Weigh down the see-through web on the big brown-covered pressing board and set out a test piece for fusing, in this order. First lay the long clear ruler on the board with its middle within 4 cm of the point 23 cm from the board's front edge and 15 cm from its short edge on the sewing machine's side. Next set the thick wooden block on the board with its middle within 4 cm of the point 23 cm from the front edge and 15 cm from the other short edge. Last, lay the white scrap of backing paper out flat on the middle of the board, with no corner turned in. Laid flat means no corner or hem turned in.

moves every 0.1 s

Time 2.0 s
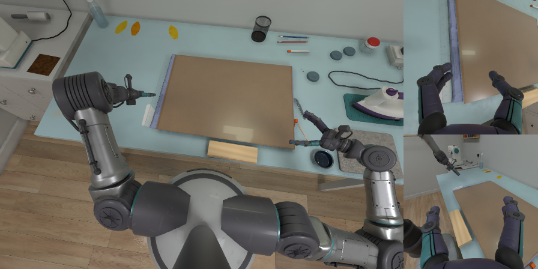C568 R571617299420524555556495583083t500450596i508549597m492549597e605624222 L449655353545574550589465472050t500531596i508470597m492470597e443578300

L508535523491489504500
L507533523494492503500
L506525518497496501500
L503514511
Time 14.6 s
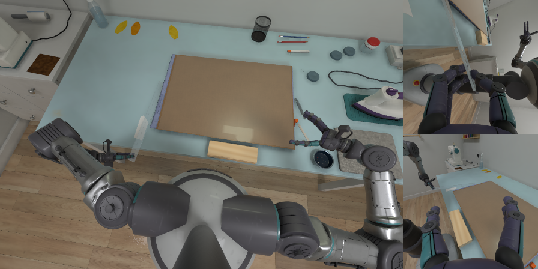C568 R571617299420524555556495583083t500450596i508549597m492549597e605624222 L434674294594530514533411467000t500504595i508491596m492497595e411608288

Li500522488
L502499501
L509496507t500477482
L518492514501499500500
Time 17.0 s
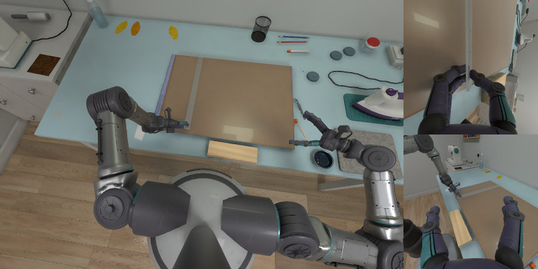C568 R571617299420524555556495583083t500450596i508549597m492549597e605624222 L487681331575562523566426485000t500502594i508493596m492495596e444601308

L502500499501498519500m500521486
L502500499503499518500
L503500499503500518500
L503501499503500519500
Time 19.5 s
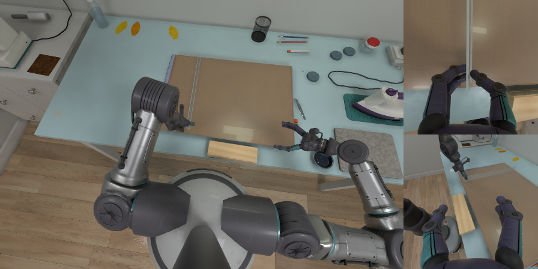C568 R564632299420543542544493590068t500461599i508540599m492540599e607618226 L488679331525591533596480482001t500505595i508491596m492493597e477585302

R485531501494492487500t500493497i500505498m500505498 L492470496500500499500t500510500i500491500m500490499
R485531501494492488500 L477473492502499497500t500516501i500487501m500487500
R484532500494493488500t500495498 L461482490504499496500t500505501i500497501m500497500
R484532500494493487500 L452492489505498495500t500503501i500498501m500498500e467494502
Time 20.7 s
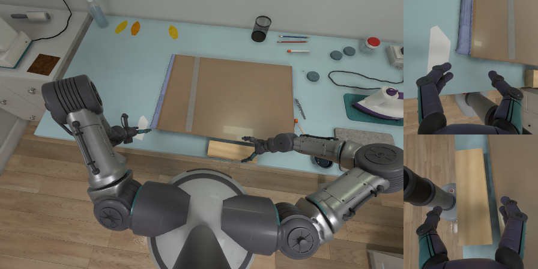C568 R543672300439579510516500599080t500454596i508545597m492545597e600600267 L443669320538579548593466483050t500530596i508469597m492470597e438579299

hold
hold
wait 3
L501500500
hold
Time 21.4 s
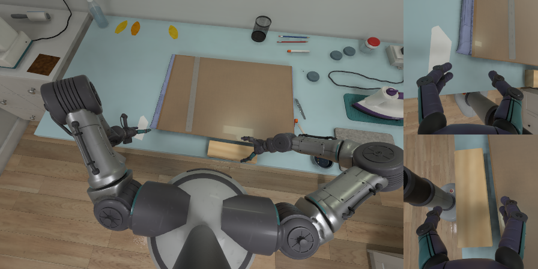C568 R543672300439579510517500599080t500454596i508545597m492545597e599600268 L443669320538579548593466483050t500531596i508469597m492470597e437579298

hold
L500500499
hold
R499501499
R496508500
R492516500
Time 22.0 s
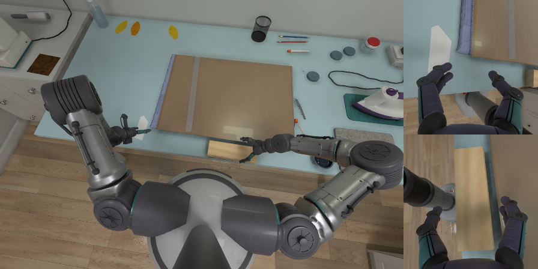C568 R542674300439579510517500599080t500454596i508545597m492545597e599601269 L443669320538579548593466483050t500531596i508469597m492470597e437579299

R492520501
R493520501
R496518500
R499516500
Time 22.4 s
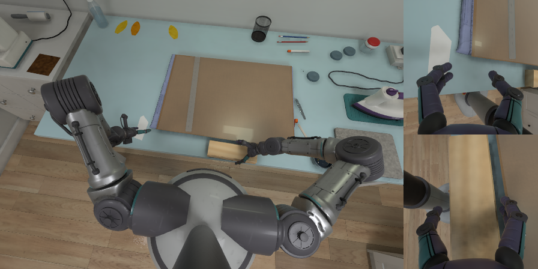C568 R540682300439579510516500599080t500454596i508545597m492545597e596606274 L443669320538579548593466483050t500531596i508469597m492470597e437579298

R500509500
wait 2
Rt500503500i500498500m500498500
Rt500507500i500495500m500495500
Rt500510500i500492500m500492500
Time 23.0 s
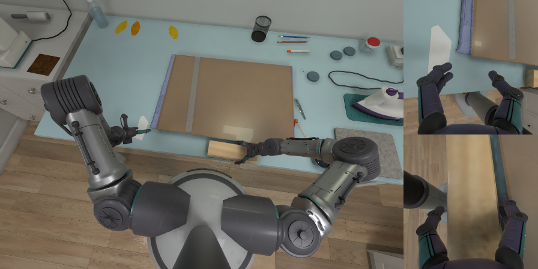C568 R540684300439579510517500599075t500457596i508543597m492543597e596608274 L443669320538579548593466483050t500531596i508469597m492470597e437579298

Rt500511500i500490500m500490500
Rt500508500i500490500m500490500
Rt500505502i500496501m500496501
Rt500517501i500486501m500486501
Rt500531496i500475499m500475499
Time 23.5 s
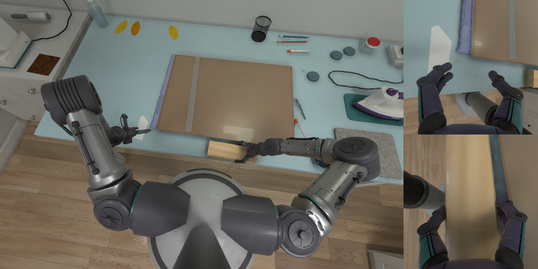C568 R540684300439579510517500599062t500463597i508537597m492537597e596608274 L443669320538579548593466483050t500531596i508469597m492470597e437579298

Rt500535493i500472497m500472497
Rt500536491i500470495m500470495
Rt500537489
hold
Ri500469495
R500499500500501500500
R501492500500503500500
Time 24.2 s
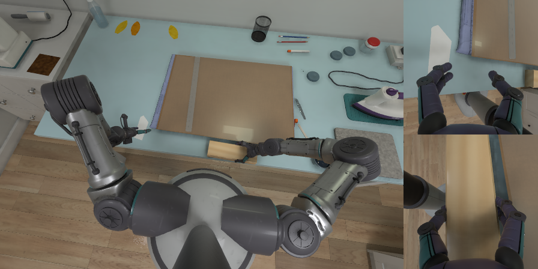C568 R540684300440579511517500599060t500465596i508536597m492536597e595608274 L443669320538579548593466483050t500531596i508469597m492470597e437579298

R501482499500505500500
R502474499500506500500
R502469499500508500500
R502473499500507500500
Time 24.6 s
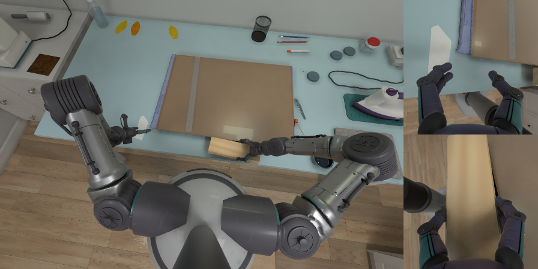C568 R540674300441579516526500596060t500465596i508536597m492536597e595597273 L443669320538579548593466483050t500531596i508469597m492470597e437579298

R502481499500505500500
R501491500
R500497500
hold
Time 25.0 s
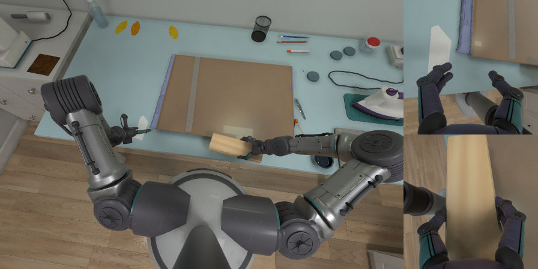C568 R541669300442579519531500595060t500465596i508536597m492536597e595592272 L443669320538579548593466483050t500531596i508469597m492470597e437579298

hold
R502499503500502501500
R505499508500506501500
R509499513500510500500
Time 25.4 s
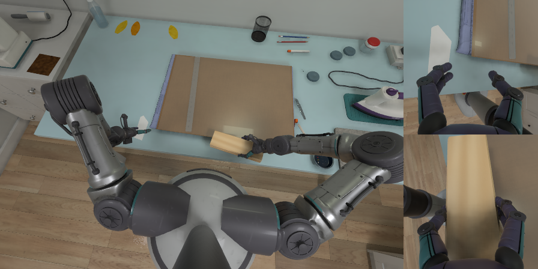C568 R542669302442579522536500593060t500465596i508536597m492536597e595593271 L443669320538579548593466483050t500531596i508469597m492470597e437579298

R512499518500514500500
R513498522500517500500
R514498524501517500500
R515499524501518500500
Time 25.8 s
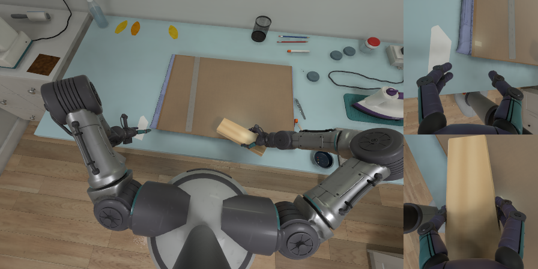C568 R548669312450579536558500582060t500465596i508536597m492536597e594591272 L443669320538579548593466483050t500531596i508469597m492470597e437579298

R515499524500518500500
R515498524500518500500
R515498524500518500500
R514499524500518500500
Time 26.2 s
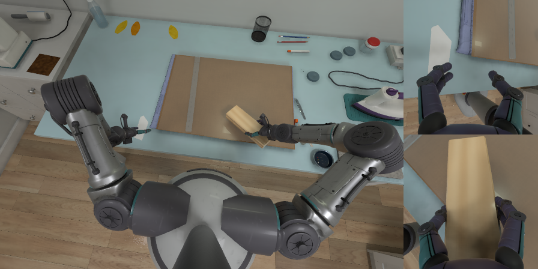C568 R554669321460579546576501566060t500465596i508536597m492536597e591590276 L443669320538579548593466483050t500531596i508469597m492470597e437579298

R514499524501518500500
R514498523501518500500
R515499523500518500500
R515499523500518500500
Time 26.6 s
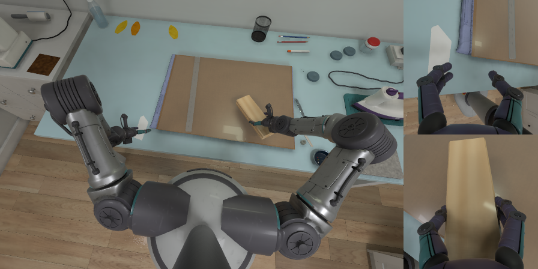C568 R562669333475579556592500540060t500465596i508536597m492536597e585589280 L443669320538579548593466483050t500531596i508469597m492470597e437579298

R514499523500518500500
R513498523500518500500
R514498524500518500500
R515499524501518500500
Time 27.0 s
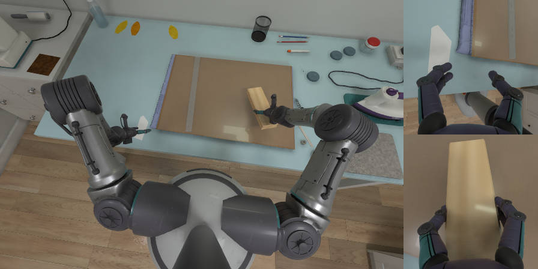C568 R568669344491579561599501513060t500465596i508536597m492536597e578589286 L443669320538579548593466483050t500531596i508469597m492470597e437579298

R515499524500518499500
R514499523500517499500
R512500522501516500500
R510503519501513500500
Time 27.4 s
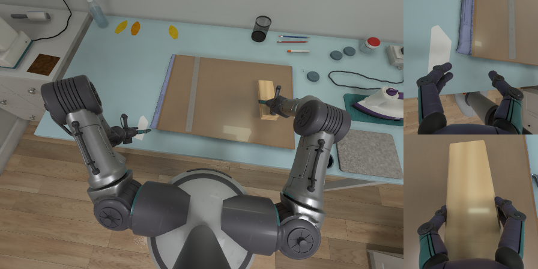C568 R574669353505579561600500491060t500465596i508536597m492536597e568592291 L443669320538579548593466483050t500531596i508469597m492470597e437579298

R508505516500510500500
R506508513500508500500
R505510511500505500500
R503513508501503500500
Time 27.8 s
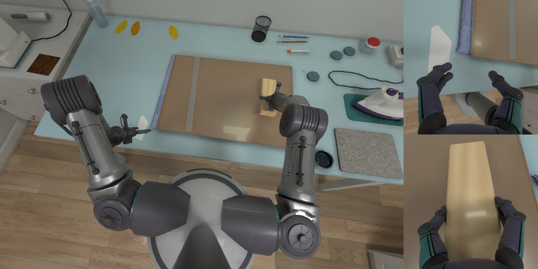C568 R577674359513579560598500479060t500465596i508536597m492536597e563600295 L443669320538579548593466483050t500531596i508469597m492470597e437579298

R502514506
R501514505
R501513504
R501508502
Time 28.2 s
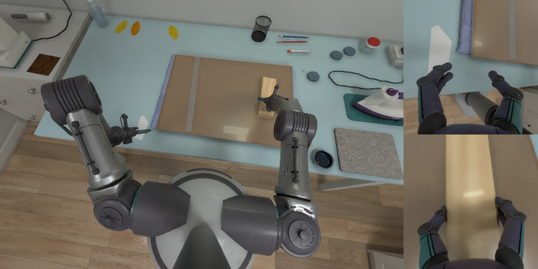C568 R577679361513579560598500478060t500465596i508536597m492536597e562608295 L443669320538579548593466483050t500531596i508469597m492470597e437579298

hold
R500500500
hold
hold
hold
hold
hold
hold
hold
hold
hold
hold
hold
hold
Rt500535490m500469494
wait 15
R500501501499500500500t500527496i500478498m500478498 L501504504
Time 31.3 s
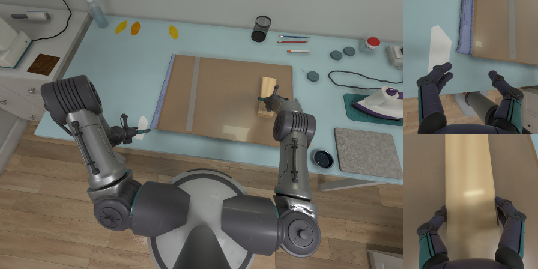C568 R577680362514579560598500478060t500464596i508536597m492536597e562609295 L443669320538579548593466483050t500531596i508469597m492470597e437579298

R501499500t500508500i500494500m500494500 L501509508
R499490495t500499500i500501500m500501500 L501513511
R498479488 L502516512
R497468478i500501500m500501500 L502516511
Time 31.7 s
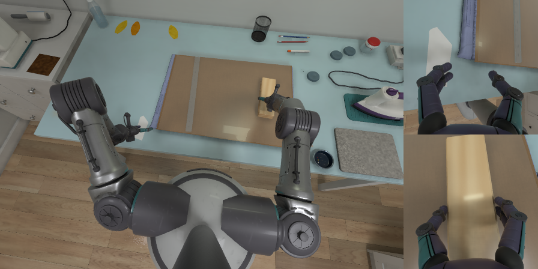C568 R577676359514579560598500478063t500463596i508537597m492537597e562603295 L443674324538579548593466483050t500531596i508469597m492470597e437585301

R498464469498500500500t500498500i500502500m500501500 L501515509
R502468461496500501500t500494500i500506500m500505500 L501512506
R506475455495500502500t500492500i500509500m500509500 L501509504
R507481451494500502500t500490500i500510500m500511500 L500507503
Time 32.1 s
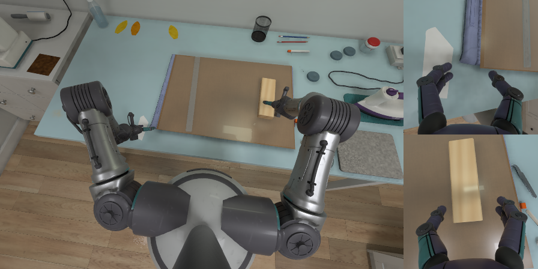C568 R577663346513581557597500478069t500460596i508540597m492540597e567582288 L444679327538579548593466483050t500531596i508469597m492470597e437590303

R507484450493500501500m500507500 L500507502
R508486452493500501500t500497500i500502500m500502500 L500508502
R508488457493500502500i500499500m500499500 L500507502
R506491468495500502500 L500507501
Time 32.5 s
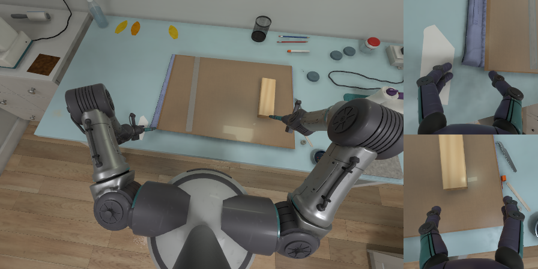C568 R581656323511587548597500478083t500452596i508548597m492548597e572570277 L444683328538579548593466483050t500531596i508469597m492470597e437594304

R503494479497500500500 L500507500
R502497490498500500500 L500504500
hold
Lm500498501
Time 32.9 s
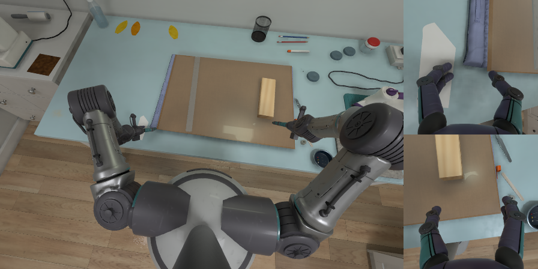C568 R582654318510588546598500478083t500452596i508547597m492548597e573567273 L444684328537579548593466483049t500531596i508469597m492471596e437595305

hold
Lm500498501
L501501495m500497501
L500501490
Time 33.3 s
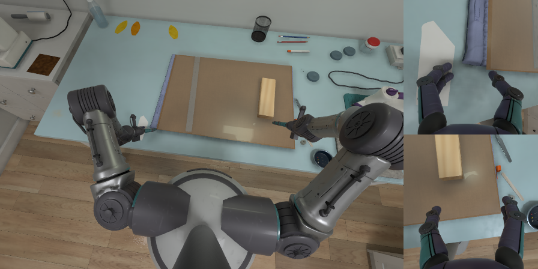C568 R582655318510588546598500478083t500452596i508547597m492548597e573567273 L444684327537579548593467483049t500531596i508469597m492472596e437595305

L499501487
L500501485m500496501
L500501485m500495501
L499501485m500494501
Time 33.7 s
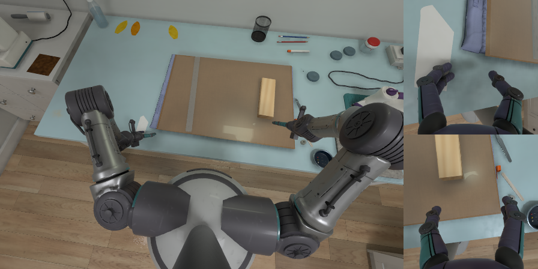C568 R582655318510588546598500478083t500452596i508547597m492548597e573567273 L444684321537579548593467483049t500531596i508469597m492472597e436595304

L499501484
L499501484m500493500
L500501484m500493500
L500501485m500492500
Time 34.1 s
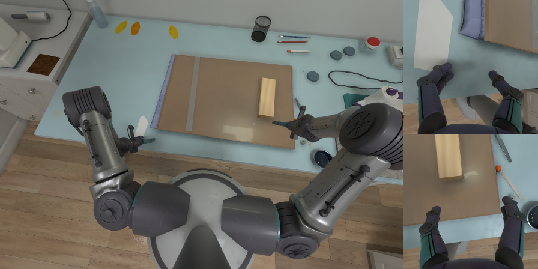C568 R582655318510588546598500478083t500452596i508547597m492548597e573567273 L444684316537579548593467483049t500531596i508469597m492471597e434595304

L499501485
L499501487
L500501492m500493500
hold
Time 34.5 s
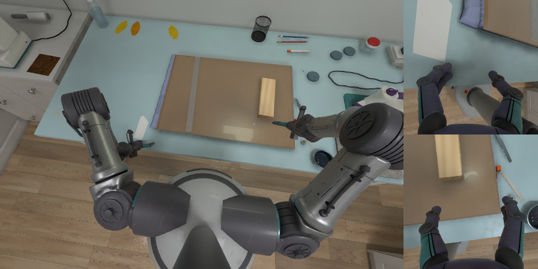C568 R582655318510588546598500478083t500452596i508547597m492548597e573567273 L443684311537579548593467483050t500531596i508469597m492470597e433596303

hold
L498491499499499499500
L497481500498497499500t500502500i500498500m500492499
L496480501497492497500t500506500i500495500m500495499
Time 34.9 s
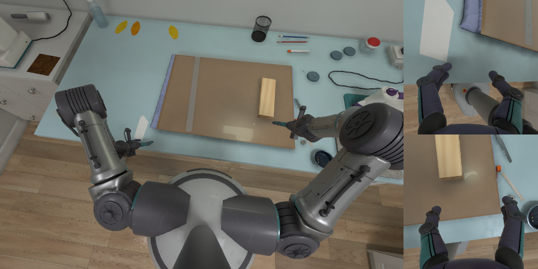C568 R582654318510588546598500478083t500452596i508547597m492548597e573567273 L443679311537580548593465487054t500532596i508469597m492463597e433591302

L495486500495487496500t500509500i500492500m500496500
L494494500494485495500t500511500i500490500m500494500
L494499501494484495500t500511500i500489500m500492500
L495501501494484495500t500511500i500489500m500491500
